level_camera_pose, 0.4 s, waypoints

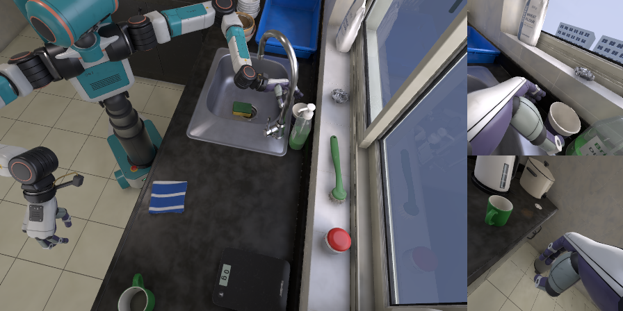R -438 759 184, 0 100 0, -10 0 -100, 28, tips 15 26 122, 24 69 123, 6 70 123, -8 31 78, -18 32 71. L 270 828 735, 63 49 -60, -69 0 -72, 85, tips 15 2 122, 21 -97 121, 4 -99 123, -12 -99 119, -28 -97 101. Camera 1721, 3 87 50, 100 -3 0
R390690296500600500490500400028t500500500i500500500m500500500r500500500l500500500 L567707434563549440431500428085t500500500i500500500m500500500r500500500l500500500

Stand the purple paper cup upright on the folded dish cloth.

Rt500499500l500500501 L576714423564548440432500427086i501499500
